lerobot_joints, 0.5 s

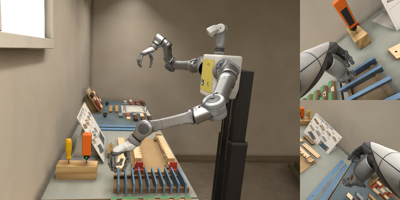R joints 40 77 -2 139 83 -96 50, 504 -322 1366, 0 0 -100, 98 21 0, 62, tips 12 12 134, 25 90 136, 6 89 136, -11 90 131. L joints 33 59 -48 71 58 -36 22, 703 533 927, -1 0 -100, -100 1 1, 20, tips 16 -33 134, 26 -69 136, 6 -69 136, -11 -43 71. Torso joints 905. Base. Camera 748 1664 1475, -14 -97 -18, -99 14 6
{"right_j1.pos": 40.0, "right_j2.pos": 76.7, "right_j3.pos": -1.6, "right_j4.pos": 139.0, "right_j5.pos": 82.8, "right_j6.pos": -96.5, "right_j7.pos": 50.3, "right_grip.pos": 59, "right_thumb_x.pos": 12.2, "right_thumb_y.pos": 11.8, "right_thumb_z.pos": 134.0, "right_index_x.pos": 24.9, "right_index_y.pos": 89.7, "right_index_z.pos": 135.7, "right_middle_x.pos": 6.4, "right_middle_y.pos": 89.3, "right_middle_z.pos": 135.7, "right_ring_x.pos": -11.2, "right_ring_y.pos": 90.2, "right_ring_z.pos": 131.3, "left_j1.pos": 33.4, "left_j2.pos": 58.9, "left_j3.pos": -48.1, "left_j4.pos": 71.4, "left_j5.pos": 57.5, "left_j6.pos": -36.0, "left_j7.pos": 21.6, "left_grip.pos": 19, "left_thumb_x.pos": 15.6, "left_thumb_y.pos": -32.9, "left_thumb_z.pos": 134.2, "left_index_x.pos": 25.9, "left_index_y.pos": -68.7, "left_index_z.pos": 135.7, "left_middle_x.pos": 6.4, "left_middle_y.pos": -69.0, "left_middle_z.pos": 135.7, "left_ring_x.pos": -10.7, "left_ring_y.pos": -43.4, "left_ring_z.pos": 71.3, "t1.pos": 905.0, "forward.pos": 0.0, "left.pos": 0.0, "turn_left.pos": 0.0}

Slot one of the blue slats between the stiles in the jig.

{"right_j1.pos": 39.9, "right_j2.pos": 76.7, "right_j3.pos": -1.6, "right_j4.pos": 138.9, "right_j5.pos": 82.9, "right_j6.pos": -96.5, "right_j7.pos": 50.3, "right_grip.pos": 60, "right_thumb_x.pos": 11.9, "right_thumb_y.pos": 11.9, "right_thumb_z.pos": 134.0, "right_index_x.pos": 24.9, "right_index_y.pos": 89.6, "right_index_z.pos": 135.7, "right_middle_x.pos": 6.4, "right_middle_y.pos": 89.3, "right_middle_z.pos": 135.7, "right_ring_x.pos": -11.2, "right_ring_y.pos": 90.1, "right_ring_z.pos": 131.2, "left_j1.pos": 33.4, "left_j2.pos": 57.2, "left_j3.pos": -48.4, "left_j4.pos": 69.0, "left_j5.pos": 56.8, "left_j6.pos": -34.6, "left_j7.pos": 21.0, "left_grip.pos": 19, "left_thumb_x.pos": 15.9, "left_thumb_y.pos": -32.6, "left_thumb_z.pos": 134.3, "left_index_x.pos": 25.5, "left_index_y.pos": -69.1, "left_index_z.pos": 135.6, "left_middle_x.pos": 6.3, "left_middle_y.pos": -69.1, "left_middle_z.pos": 135.8, "left_ring_x.pos": -10.7, "left_ring_y.pos": -43.4, "left_ring_z.pos": 70.7, "t1.pos": 904.9, "forward.pos": 0.0, "left.pos": 0.0, "turn_left.pos": 0.0}
